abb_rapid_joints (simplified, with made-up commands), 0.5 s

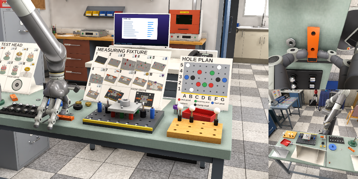R joints -58 51 -33 117 47 36 121, 463 223 -19, -1 0 -100, -84 -54 1, 22, tips 0 -26 157, 30 118 163, 0 20 159, -30 118 162. Torso joints 863. Base. Camera -62 -912 440, 62 74 -26, 77 -64 1
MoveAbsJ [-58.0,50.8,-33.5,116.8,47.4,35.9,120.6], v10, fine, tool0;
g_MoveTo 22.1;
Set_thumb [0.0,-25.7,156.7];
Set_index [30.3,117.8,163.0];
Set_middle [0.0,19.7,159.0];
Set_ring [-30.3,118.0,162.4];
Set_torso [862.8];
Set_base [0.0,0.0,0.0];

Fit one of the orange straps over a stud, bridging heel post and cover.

MoveAbsJ [-61.1,46.4,-38.0,118.0,41.5,40.3,123.0], v100, fine, tool0;
g_MoveTo 5.5;
Set_thumb [0.0,-16.5,154.0];
Set_index [30.3,105.3,171.3];
Set_middle [0.0,6.7,153.3];
Set_ring [-30.3,103.2,172.7];
Set_base [-0.2,0.0,0.0];
